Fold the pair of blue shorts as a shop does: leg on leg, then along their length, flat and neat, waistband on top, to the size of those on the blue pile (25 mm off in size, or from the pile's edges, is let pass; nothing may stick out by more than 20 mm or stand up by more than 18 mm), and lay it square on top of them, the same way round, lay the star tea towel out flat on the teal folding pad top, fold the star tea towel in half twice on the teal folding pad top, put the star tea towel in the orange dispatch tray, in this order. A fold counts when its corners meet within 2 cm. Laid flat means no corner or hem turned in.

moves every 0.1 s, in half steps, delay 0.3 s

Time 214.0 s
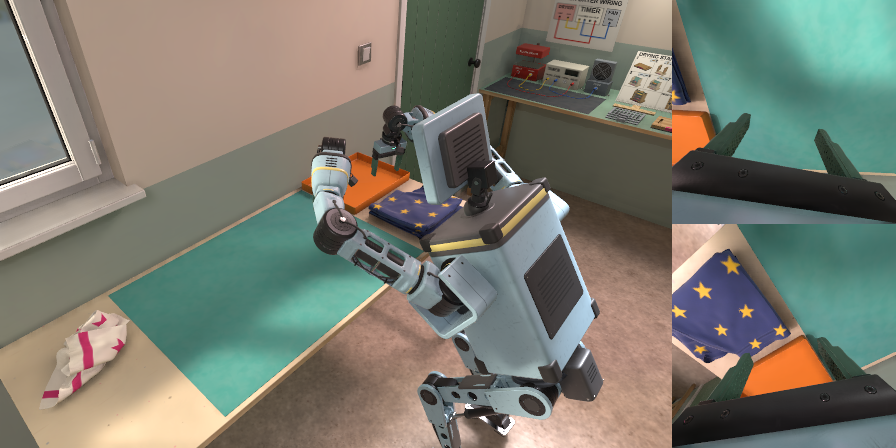C535 R540710626490599509411495454090e617684634 L488709571490599509421498439090e495678493

B507539501
B506539500
B507540500
B507540500
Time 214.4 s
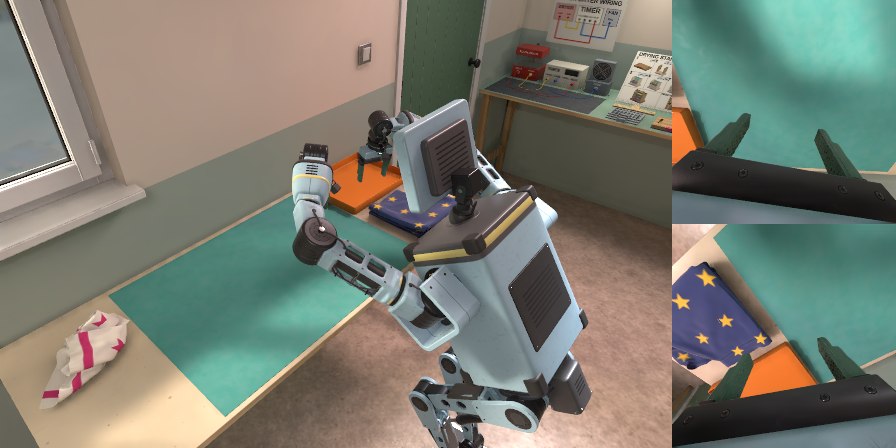C535 R526710615490599509412495454090e604684624 L474709561490599509421498439090e482678483

B507541501
B507541501
B507541500
B507541500
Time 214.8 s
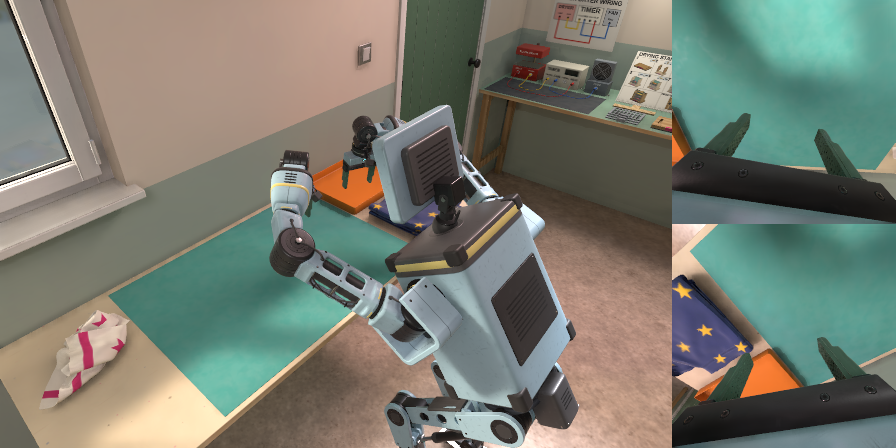C535 R512710605490599509412495454090e590684613 L461709550490599509421498439090e469678472

B507541500
B507542501
B507542501
B507542501
